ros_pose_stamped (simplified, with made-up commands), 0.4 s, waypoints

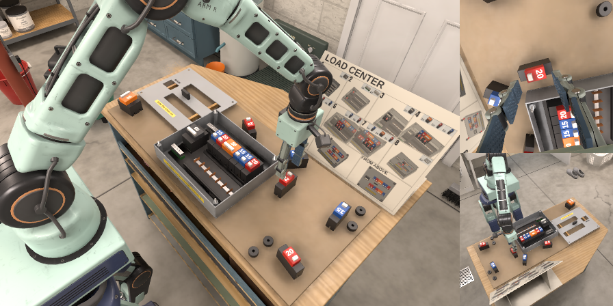R 540 -136 123, -2 1 -100, -100 -4 2, 54. Base. Camera 80 -432 774, 43 50 -75, 75 -66 -1
pose: {position: {x: 0.5403, y: -0.1364, z: 0.1227}, orientation: {x: 0.722, y: -0.692, z: -0.009, w: 0.003}}
gripper: {position: 0.0543}
base: {forward: 0.0000, left: 0.0000, turn_left: 0.000}

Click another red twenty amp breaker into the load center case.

pose: {position: {x: 0.5405, y: -0.1389, z: 0.0854}, orientation: {x: 0.722, y: -0.692, z: -0.004, w: 0.002}}
